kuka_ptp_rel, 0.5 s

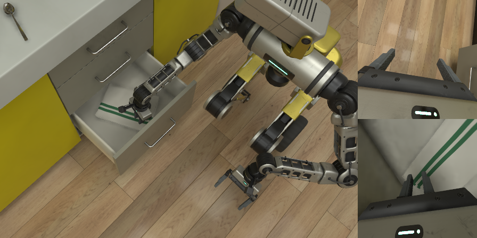R joints 5 22 -1 75 22 -74 8, 400 -369 217, 12 -2 -99, -21 -98 0, 24. L joints 17 39 -48 118 12 -71 59, 433 152 389, 60 -10 -80, 0 -99 12, 110. Torso joints 8. Camera 829 137 1765, -33 -22 -92, -68 73 6

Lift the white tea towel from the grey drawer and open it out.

R: PTP_REL {A1 -2.28, A2 -2.00, A3 -1.63, A4 -4.90, A5 -1.38, A6 13.11, A7 -3.37}
